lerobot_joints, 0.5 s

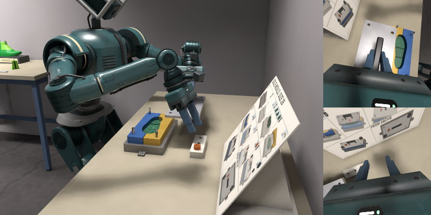R joints 76 48 -64 95 -115 86 40, 579 -255 149, 43 2 -90, 5 -100 0, 47. L joints 66 27 -57 107 -103 78 -5, 455 -19 157, 15 -60 -79, -97 -24 0, 18. Torso joints 376. Base. Camera 869 -1013 484, -44 84 -33, 89 46 -2
{"right_j1.pos": 76.3, "right_j2.pos": 47.9, "right_j3.pos": -64.4, "right_j4.pos": 95.4, "right_j5.pos": -114.8, "right_j6.pos": 86.2, "right_j7.pos": 39.7, "right_grip.pos": 43, "left_j1.pos": 65.6, "left_j2.pos": 26.8, "left_j3.pos": -56.6, "left_j4.pos": 107.2, "left_j5.pos": -102.5, "left_j6.pos": 78.2, "left_j7.pos": -5.3, "left_grip.pos": 16, "t1.pos": 376.0, "forward.pos": 0.0, "left.pos": 0.0, "turn_left.pos": 0.0}

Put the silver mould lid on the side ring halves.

{"right_j1.pos": 76.2, "right_j2.pos": 48.0, "right_j3.pos": -64.4, "right_j4.pos": 95.6, "right_j5.pos": -114.8, "right_j6.pos": 86.2, "right_j7.pos": 39.8, "right_grip.pos": 43, "left_j1.pos": 65.8, "left_j2.pos": 17.3, "left_j3.pos": -62.3, "left_j4.pos": 107.7, "left_j5.pos": -110.2, "left_j6.pos": 76.5, "left_j7.pos": 3.8, "left_grip.pos": 0, "t1.pos": 376.3, "forward.pos": 0.0, "left.pos": 0.1, "turn_left.pos": 0.0}
